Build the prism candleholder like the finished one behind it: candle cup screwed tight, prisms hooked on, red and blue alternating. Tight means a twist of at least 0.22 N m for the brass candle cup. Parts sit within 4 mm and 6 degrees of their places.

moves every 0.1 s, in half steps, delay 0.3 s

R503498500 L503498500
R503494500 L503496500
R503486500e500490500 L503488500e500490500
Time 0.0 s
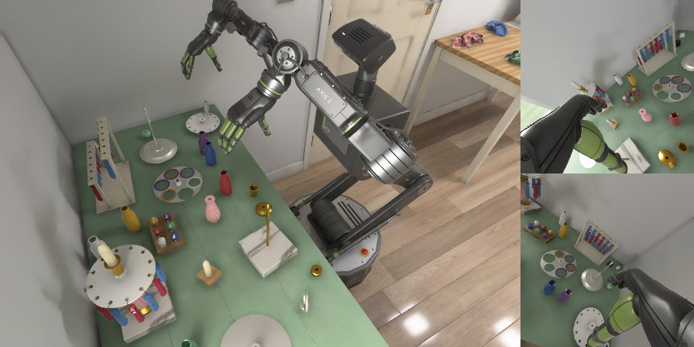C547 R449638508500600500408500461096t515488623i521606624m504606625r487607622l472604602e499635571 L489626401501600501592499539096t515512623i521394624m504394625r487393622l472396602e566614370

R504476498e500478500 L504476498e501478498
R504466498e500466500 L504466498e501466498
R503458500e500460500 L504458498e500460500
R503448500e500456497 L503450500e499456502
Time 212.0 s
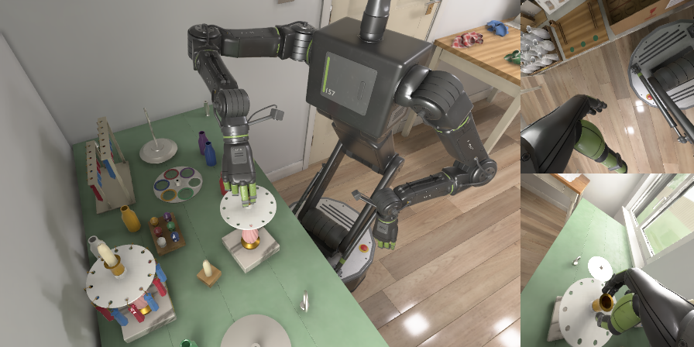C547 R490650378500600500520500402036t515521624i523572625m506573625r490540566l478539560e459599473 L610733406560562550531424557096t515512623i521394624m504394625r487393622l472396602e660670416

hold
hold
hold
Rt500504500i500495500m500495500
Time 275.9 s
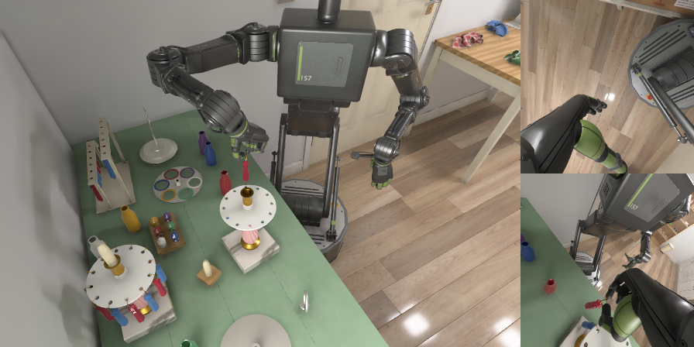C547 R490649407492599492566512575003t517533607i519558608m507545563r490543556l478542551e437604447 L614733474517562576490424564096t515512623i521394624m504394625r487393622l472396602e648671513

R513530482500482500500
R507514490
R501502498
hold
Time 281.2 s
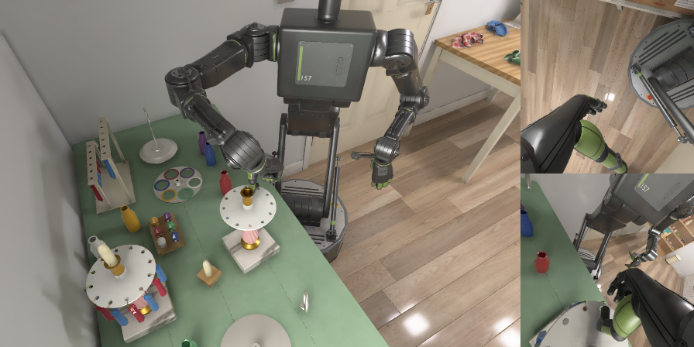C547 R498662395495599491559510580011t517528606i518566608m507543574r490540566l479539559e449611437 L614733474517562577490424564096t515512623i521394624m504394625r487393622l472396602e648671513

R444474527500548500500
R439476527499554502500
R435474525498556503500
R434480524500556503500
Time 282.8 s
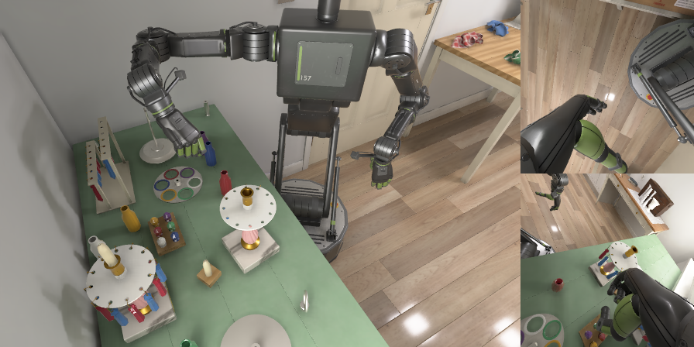C547 R446647414487599509581516443011t517528606i518566608m507543574r490540566l479539559e417607490 L614733474517562576490424564096t515512623i521394624m504394625r487393622l472396602e648671513

R436498518502556501500
R434500520503556502500
R433500521503556502500
R433500521502556501500
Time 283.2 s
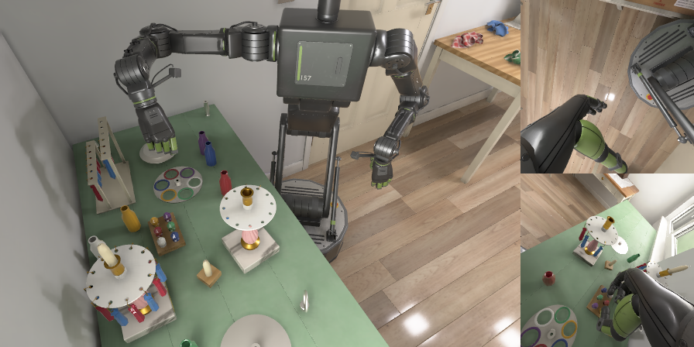C547 R431647418491598515549517415011t517528606i518566608m507543574r490540566l479539559e416608501 L614733474517562576490424564096t515512623i521394624m504394625r487393622l472396602e648671513

R432502520502556501500
R432502520503556502500
R433504521503556502500
R433506521502556501500
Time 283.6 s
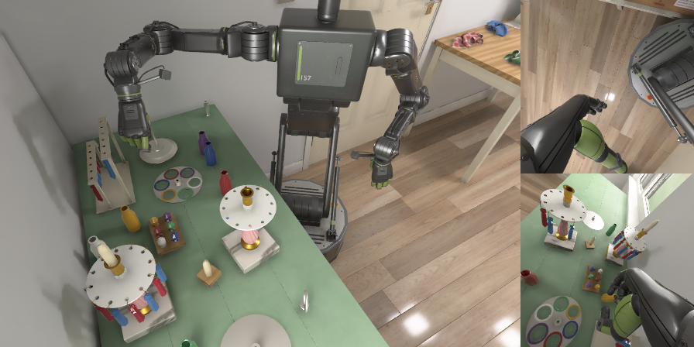C547 R416647424498598519509519402011t517528606i518566608m507543574r490540566l479539559e416610509 L614733474517562576490424564096t515512623i521394624m504394625r487393622l472396602e648671513

R434506524503556500500
R433508526503556500500
R433510526502556501500
R434512527502556501500e500506503
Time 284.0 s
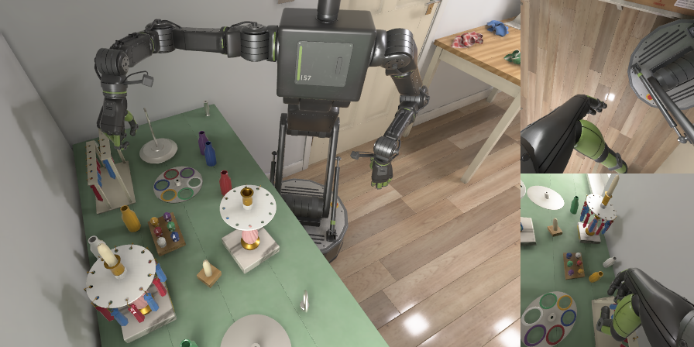C547 R401649429507598520468521408011t517528606i518566608m507543574r490540566l479539559e417610514 L614733474517562576490424564096t515512623i521394624m504394625r487393622l472396602e648671513

R435514530503556500500e500506500
R436516531503554500500e500502500
R442518530500548500500e500500500
R451522527502542501500
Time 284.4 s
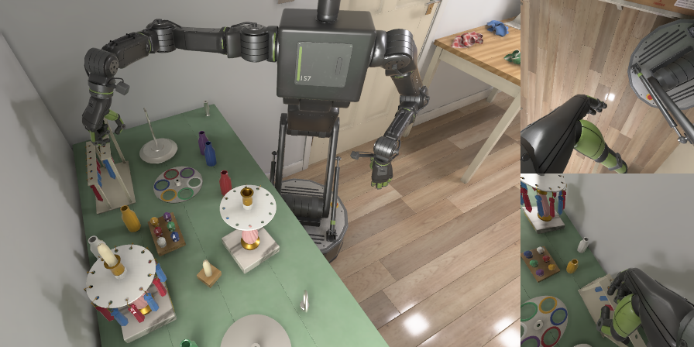C547 R386652435516597516432523430011t517528606i518566608m507543574r490540566l479539559e417610515 L614733474517562576490424564096t515512623i521394624m504394625r487393622l472396602e648671513

R465524522502532501500
R477522515500520500500
R489514509500510500500
hold
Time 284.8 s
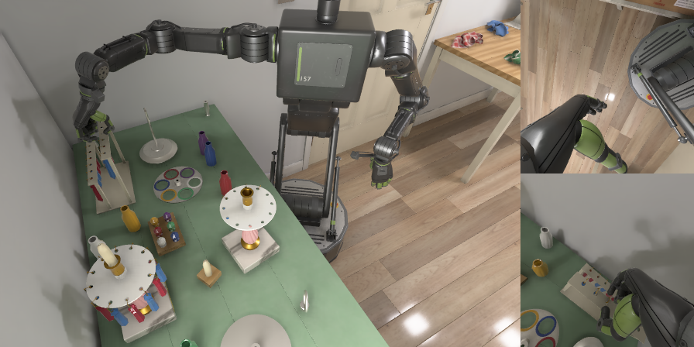C547 R374656442522597510413524458011t517528606i518566608m507543574r490540566l479539559e417611515 L614733474517562576490424564096t515512623i521394624m504394625r487393622l472396602e648671513

hold
hold
hold
hold
R503498495
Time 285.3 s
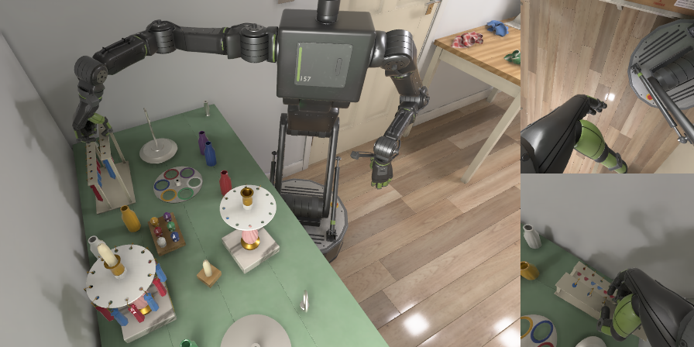C547 R372659443523597509410524464011t517528606i518566608m507543574r490540566l479539559e417611516 L614733474517562576490424564096t515512623i521394624m504394625r487393622l472396602e648671513

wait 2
R504498498
hold
R501500498
R497504500
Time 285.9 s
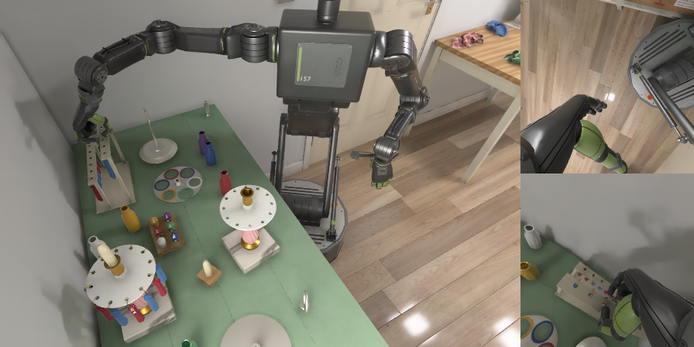C547 R372659443522597509410524464011t517528606i518566608m507543574r490540566l479539559e417611515 L614733474517562576490424564096t515512623i521394624m504394625r487393622l472396602e648671513

R496510499
R497510498
R500508497
R501506498
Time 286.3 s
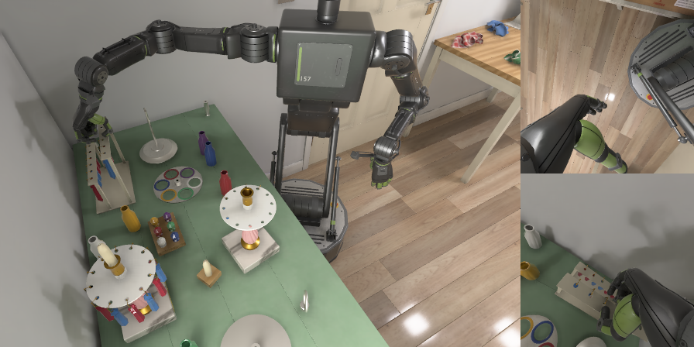C547 R372660443523597509410524464011t517528606i518566608m507543574r490540566l479539559e417611515 L614733474517562576490424564096t515512623i521394624m504394625r487393622l472396602e648671513

R503506500
hold
hold
hold
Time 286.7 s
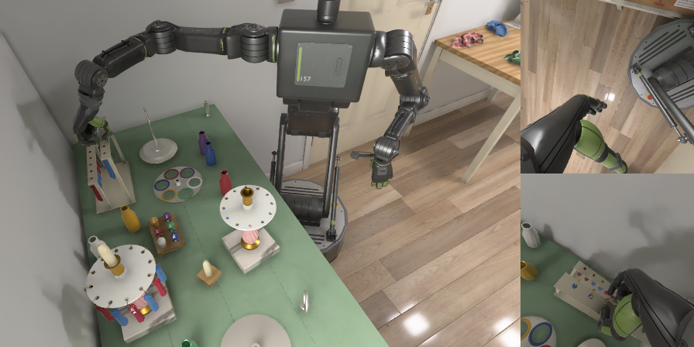C547 R371662443523597509410524464011t517528606i518566608m507543574r490540566l479539559e417611515 L614733474517562576490424564096t515512623i521394624m504394625r487393622l472396602e648671513

Rt500503501i500495500
hold
Rt500503501i500495500
Rt501503501i501495500
Ri501495500
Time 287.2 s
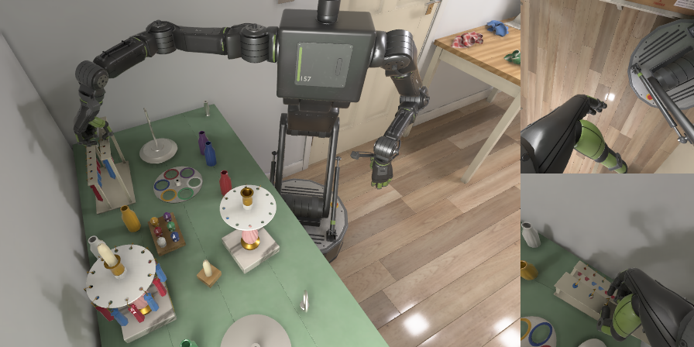C547 R371662443523597509410524464009t517530606i518564608m507543574r490540566l479539559e417611515 L614733474517562576490424564096t515512623i521394624m504394625r487393622l472396602e648671513

Ri500495500
Rt500499500i500499499
Rt500501499i500497498m500500499r500500499l500500499
Rt500503498i501497497m500500497r500500497l500500497
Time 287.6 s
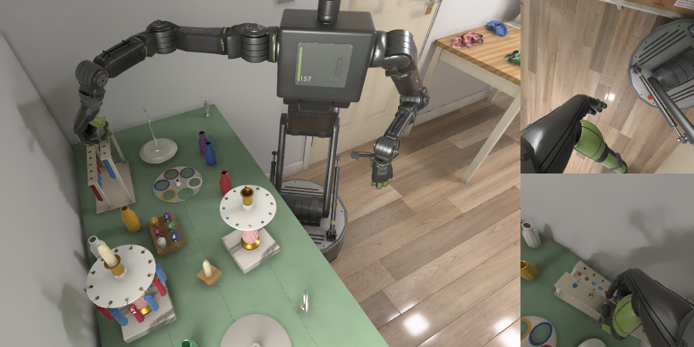C547 R371662443522597509410524463004t518532606i518559609m507543574r490540566l479539559e417611515 L614733474517562576490424564096t515512623i521394624m504394625r487393622l472396602e648671513

Rt500504499i501496498l501500497
R501500498m500500497r500500497
Ri501495498m500500497r500500497l501501497
R502500497m500500497
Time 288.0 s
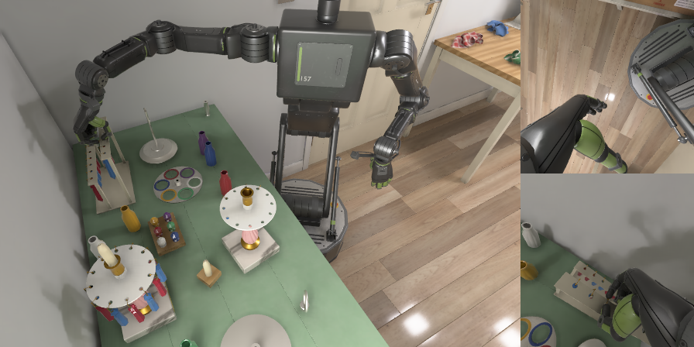C547 R371662443523597509410524463003t518533605i518559608m507544572r490540564l479539558e417611515 L614733474517562576490424564096t515512623i521394624m504394625r487393622l472396602e648671513

R502496497t500502499m500500497r500501497
R502492497
Rm500501498l500501499
Rt500503498i501495497m500501498r500501498l500501499
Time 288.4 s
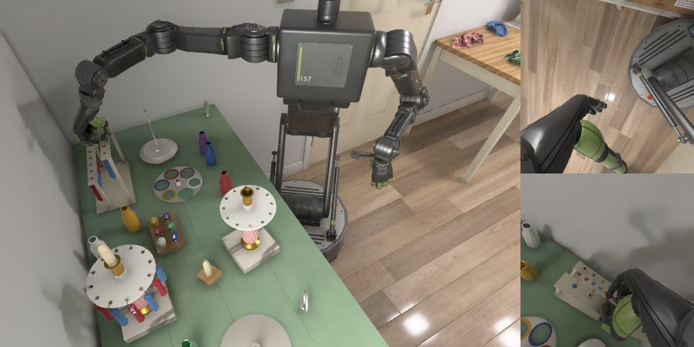C547 R371662443523597509410524464003t518533606i519559608m507544568r490540561l479540554e417611515 L614733474517562576490424564096t515512623i521394624m504394625r487393622l472396602e648671513

hold
Rm500500497r500501498l500501498
hold
hold
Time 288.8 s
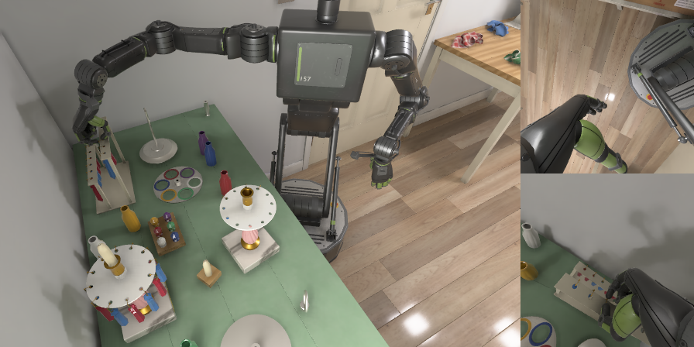C547 R371661443523597509410524464003t518533606i519558608m507545566r490542558l479541553e417611515 L614733474517562576490424564096t515512623i521394624m504394625r487393622l472396602e648671513

R501492498i500495498m500501499r499501499
R501484498
R497484498
R492490494
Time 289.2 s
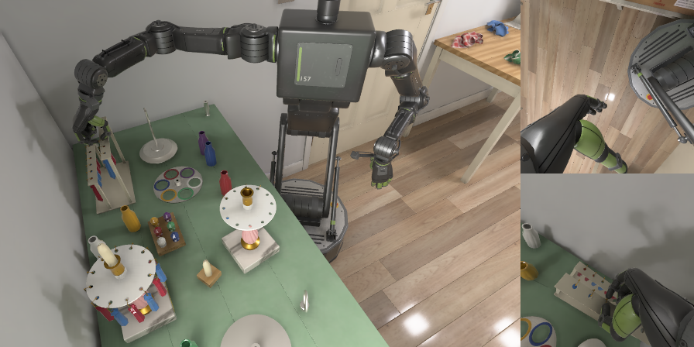C547 R371661443523597509410524464003t518533606i519558608m507544563r490542557l479542552e417611515 L614733474517562576490424564096t515512623i521394624m504394625r487393622l472396602e648671513

R487494491
R483494490
R483484493
R489472492
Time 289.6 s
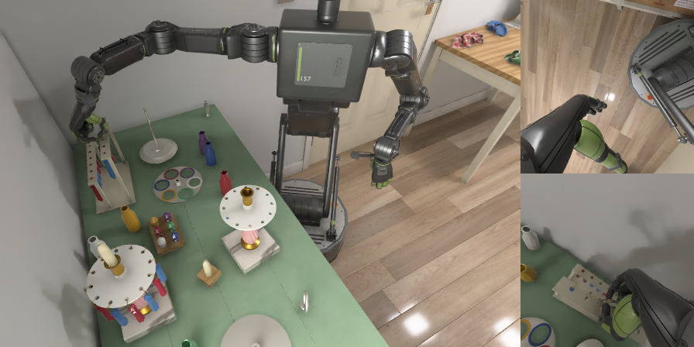C547 R369659442523597509410524464003t518533606i518558608m507545563r490543556l478542551e417611514 L614733474517562576490424564096t515512623i521394624m504394625r487393622l472396602e648671513

R493460495
R500450497
R501438498
R501428498
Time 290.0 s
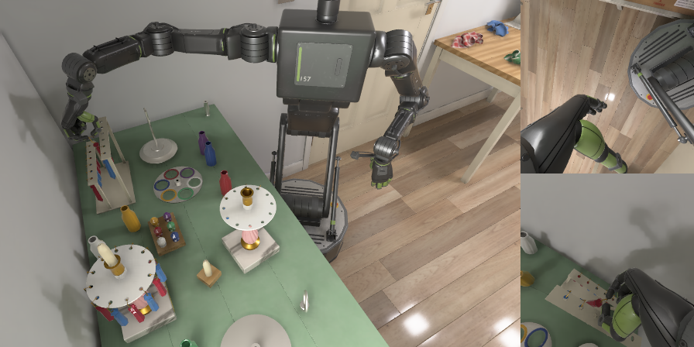C547 R366655441523597509410524464003t518533606i518558608m507545563r490543557l478542551e416611510 L614733474517562576490424564096t515512623i521394624m504394625r487393622l472396602e648671513

R501426498502500501500
R505432496
R515440493500492500500
R527448493500484500500
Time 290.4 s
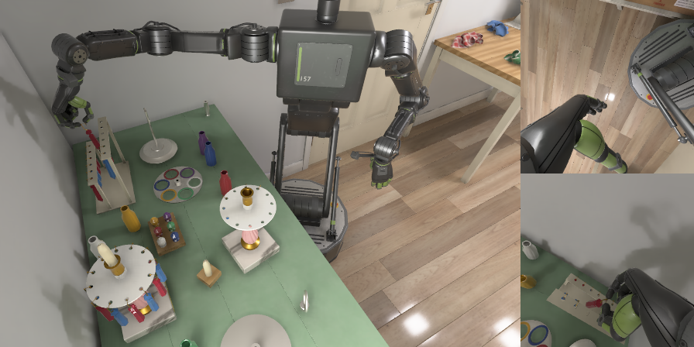C547 R365641441522597509410524464003t518533606i518558608m507545563r490543556l478542551e416610507 L614733474517562576490424564096t515512623i521394624m504394625r487393622l472396602e648671513

R545454488499474502500
R563458484499466502500
R583460483500458500500
R596464483500454500500
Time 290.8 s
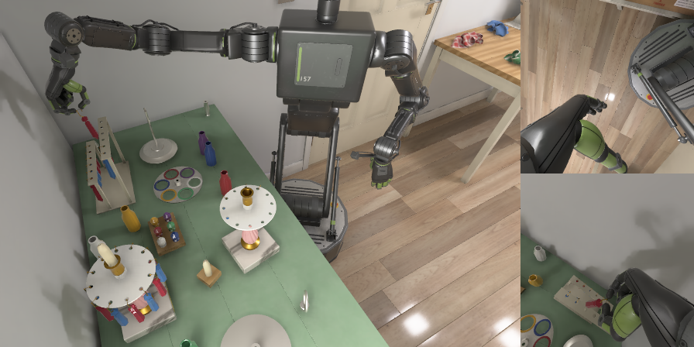C547 R369629440521597511413524456003t518533606i518558608m507545563r490543556l478542551e416608504 L614733474517562576490424564096t515512623i521394624m504394625r487393622l472396602e648671513

R602470482499452502500
R607476481499452502500
R609484482498454499500
R609488482498454499500
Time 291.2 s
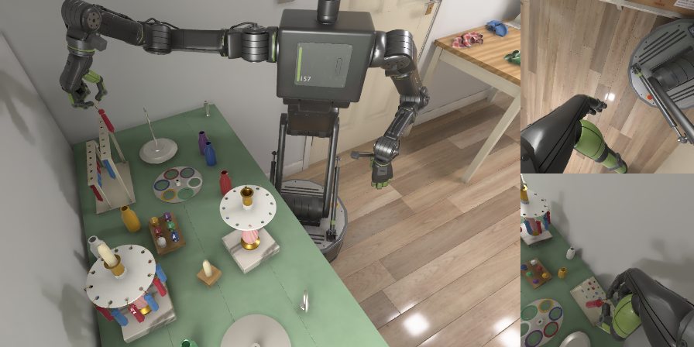C547 R387621436515598516431522431003t518533606i518558608m507545563r490543556l478542551e416608506 L614733474517562576490424564096t515512623i521394624m504394625r487393622l472396602e648671513

R610492480498454499500
R611496479500454497500
R611500479500456497500
R609504477498456499500
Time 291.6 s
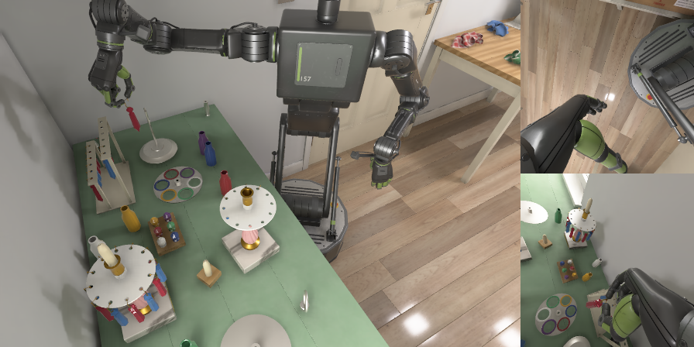C547 R410618432507598519459520411003t518533606i518558608m507545563r490543556l478542551e416608507 L614733474517562576490424564096t515512623i521394624m504394625r487393622l472396602e648671513

R609508477498456499500e503490475
R611510476497458498500e502488470
R609512475497458498500e502490462
R609516475500456497500e505488452
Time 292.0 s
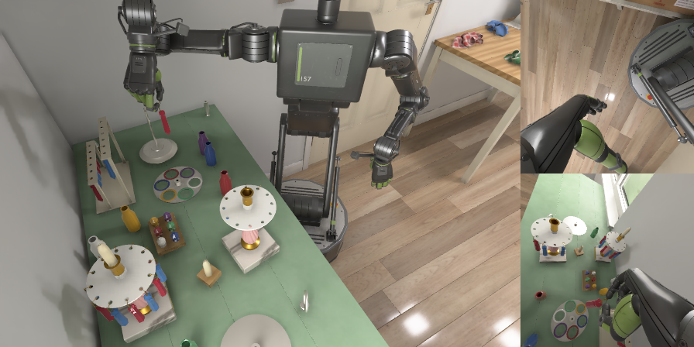C547 R434618428500598519491519402003t518533606i518558608m507545563r490543556l478542551e416607502 L614733474517562576490424564096t515512623i521394624m504394625r487393622l472396602e648671513

R606518472500456497500e506490447
R604522471497456498500
R603526470497456498500
R599530468500456497500
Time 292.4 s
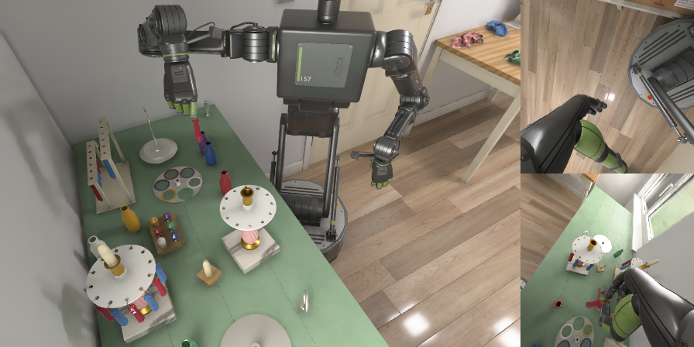C547 R457622422495598517524518404003t518533606i518558608m507545563r490543556l478542551e417604494 L614733474517562576490424564096t515512623i521394624m504394625r487393622l472396602e648671513

R597532464500454497500
R596536463498454496500
R592540460498454496500e536504422
R589542458497452498500
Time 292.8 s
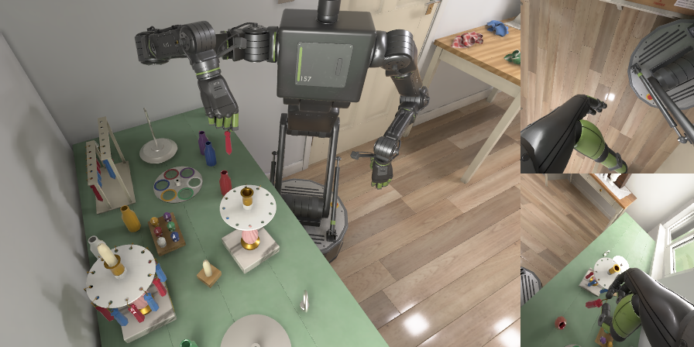C547 R478628415491599514554517418003t518533606i518558608m507545563r490543556l478542551e419604479 L614733474517562576490424564096t515512623i521394624m504394625r487393622l472396602e648671513

R584544454497450498500
R579550451498450496500
R573556446498448496500
R565558443498448496500
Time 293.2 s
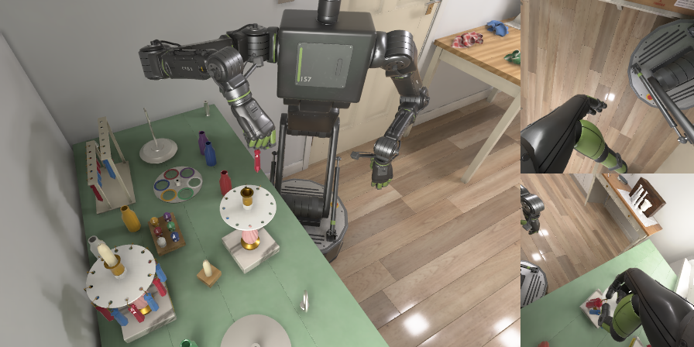C547 R498637405488599508581515443003t518533606i518558608m507545563r490543556l478542551e427605461 L614733474517562576490424564096t515512623i521394624m504394625r487393622l472396602e648672513

R552558441500450497500t499503498r500500499l500500499
R541556443500454497500
R523550450498460496500
R509542457498466496500
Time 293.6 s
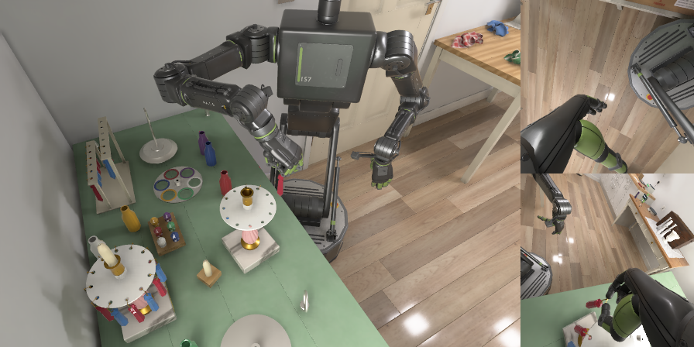C547 R513649393488599503597513478003t518533606i518558608m507545563r490543556l478542551e440612444 L614733474517562576490424564096t515512623i521394624m504394625r487393622l472396602e648672513

R493530468498476499500
R487522481498484499500
R489510492
hold
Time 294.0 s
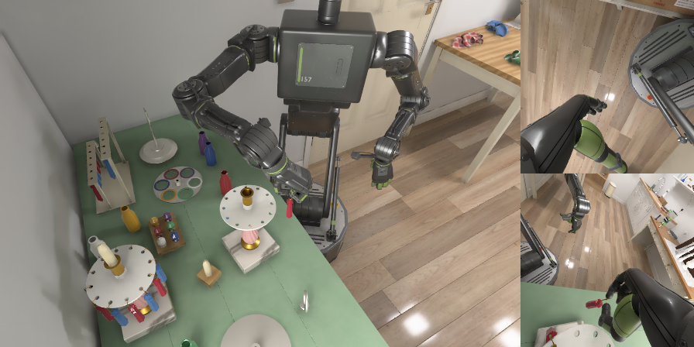C547 R518660381489599500599511505003t517533606i518558608m507545563r490543556l478542551e453619435 L614733474517562576490424564096t515512623i521394624m504394625r487393622l472396602e648672513

hold
R499498502
R496498502499500502500
R484496501500500503500e494486501
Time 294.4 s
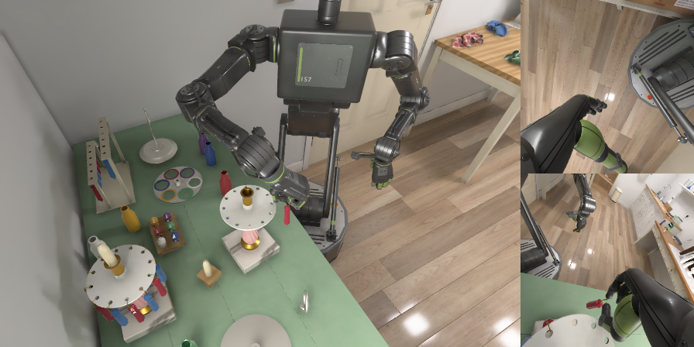C547 R516663379490599499599510510003t517533606i518558608m507545563r490543556l478542551e455621433 L614733474517562577490424564096t515512623i521394624m504394625r487393622l472396602e648672513

R473494500502502504500e492484501
R470496498504502505500e495496504
R476498500502500504500e496496502
R480496500500500503500e496498502
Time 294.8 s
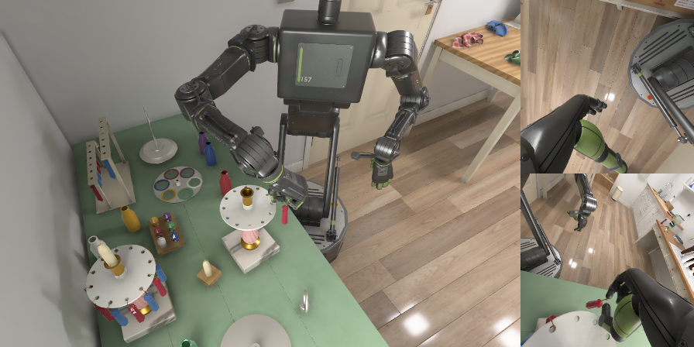C547 R514662379488599500599512510003t517533606i518558608m507545563r490543556l478542551e455619434 L614733474517562577490424564096t515512623i521394624m504394625r487393622l472396602e648672513

R484498501e496502502
R490500500e495498504
R493502503e495498504
R496502502e500504500
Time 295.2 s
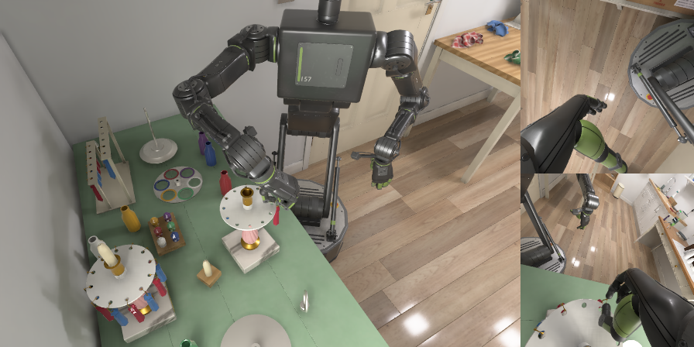C547 R509662379486599501599514510003t517533606i518558608m507545563r490543556l478542551e453619434 L614733474517562577490424564096t515512623i521394624m504394625r487393622l472396602e648671513

R499504502e500502500
R500506500e502506501
R500504500e502506501
R499504502e500502500
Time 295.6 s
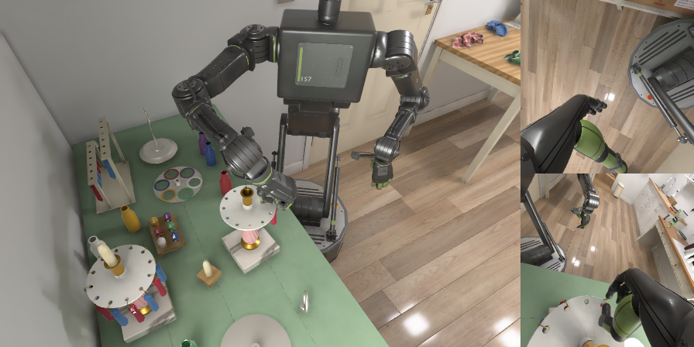C547 R507663379486599501599514510003t517533606i518558608m507545563r490543556l478542551e453619435 L614733474517562576490424564096t515512623i521394624m504394625r487393622l472396602e648671513

R499506502
R499502502
R500502503
hold
